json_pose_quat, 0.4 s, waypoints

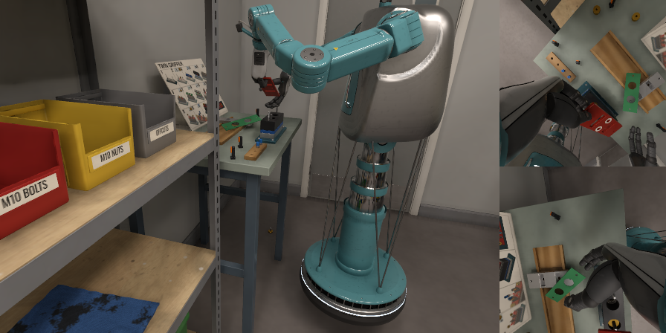R 456 -156 981, 80 36 -48, -35 -37 -86, 69, tips 15 5 124, 24 89 126, 6 89 125. L 449 78 1082, -14 -84 -52, -8 -52 85, 0, tips 14 -41 124, 23 -53 125, 5 -52 124. Base. Camera 345 1226 1210, 11 -92 -37, -99 -13 3
{"right": {"position": [0.456, -0.156, 0.981], "rotation": [0.400, -0.764, 0.394, -0.319], "gripper": 0.069, "thumb": [0.015, 0.005, 0.124], "index": [0.024, 0.089, 0.126], "middle": [0.006, 0.089, 0.125]}, "left": {"position": [0.449, 0.078, 1.082], "rotation": [0.486, 0.870, -0.070, -0.039], "gripper": 0.000, "thumb": [0.014, -0.041, 0.124], "index": [0.023, -0.053, 0.125], "middle": [0.005, -0.052, 0.124]}, "base": [0.000, 0.000, 0.000]}

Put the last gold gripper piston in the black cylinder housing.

{"right": {"position": [0.454, -0.154, 0.978], "rotation": [0.397, -0.786, 0.359, -0.308], "gripper": 0.070}, "left": {"position": [0.449, 0.078, 1.083], "rotation": [0.488, 0.869, -0.070, -0.039], "thumb": [0.023, -0.072, 0.107], "index": [0.019, -0.034, 0.116], "middle": [0.005, -0.038, 0.116]}}
